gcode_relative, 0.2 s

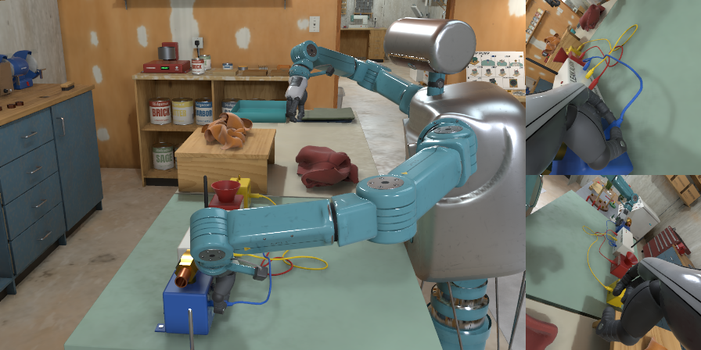R 482 -228 222, 0 0 -100, 21 98 0, 12, tips 17 27 106, 18 66 108, 6 43 74. L 512 503 31, 13 2 -99, -9 100 1, 0, tips 18 -36 106, 19 -56 108, 7 -45 63. Camera 261 1313 570, 20 -93 -32, -98 -21 0

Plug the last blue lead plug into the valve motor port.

T1 G91 G1 X0.0 Y0.1 Z0.0 A0.0 B0.0 C0.0 S12.7
T2 G91 G1 X8.1 Y0.8 Z-0.5 A0.0 B-0.1 C0.1 S0.0
